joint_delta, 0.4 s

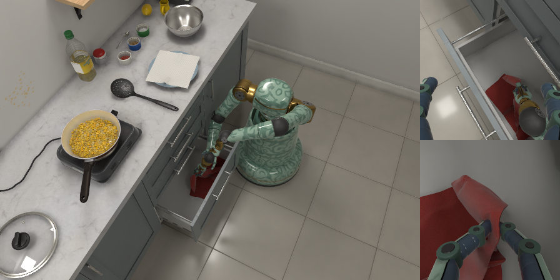R joints 31 29 -25 83 -1 -65 124, 482 -292 334, 41 -36 -83, -18 -93 32, 0, tips 0 -2 97, 0 3 98. L joints 144 -9 -122 78 -79 39 -36, 534 -170 685, 49 -34 -80, -57 -82 0, 83, tips 0 48 97, 0 -48 97. Torso joints 20. Camera 1258 266 2193, -47 -27 -84, -45 89 -3

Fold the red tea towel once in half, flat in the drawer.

R517482478417355503567500t500517490i500475483 L501500500501500500500500t500499500i500500500
